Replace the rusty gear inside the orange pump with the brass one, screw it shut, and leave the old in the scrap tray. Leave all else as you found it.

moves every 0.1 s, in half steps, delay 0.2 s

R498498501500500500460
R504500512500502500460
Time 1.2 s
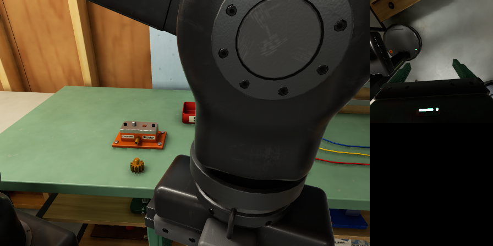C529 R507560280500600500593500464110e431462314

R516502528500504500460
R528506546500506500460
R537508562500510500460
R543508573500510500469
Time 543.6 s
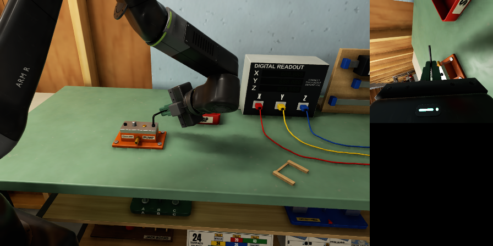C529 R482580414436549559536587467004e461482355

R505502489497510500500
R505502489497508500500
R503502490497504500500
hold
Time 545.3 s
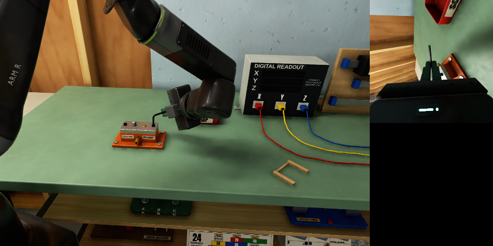C529 R484580413446548569530588462004e459479351

hold
hold
R501502494497498500500
R498502497
R497502500497496500500
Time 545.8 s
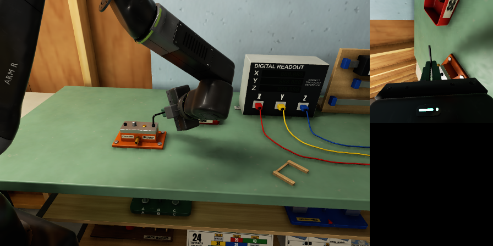C529 R484580412449548572528588461004e458478350

R496502501497494500500
R496502501
hold
hold
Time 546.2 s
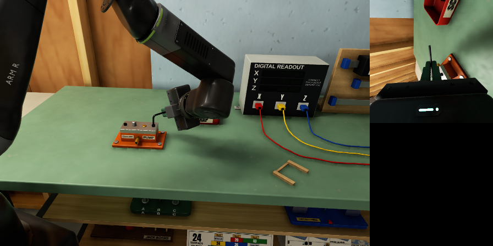C529 R484581413447549570529587461004e458479350

R496500498
R496498498
R494494499
R496490498
R496486498
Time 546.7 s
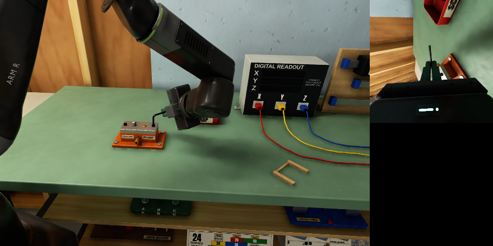C529 R484581413447549569530587461004e458479351

R498484497
R499488498
R500488500
R498490501
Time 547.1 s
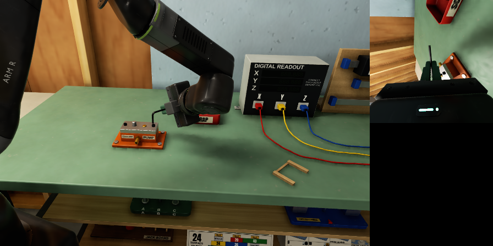C529 R483578413447549569530587461004e457477350

R497492500
hold
hold
hold
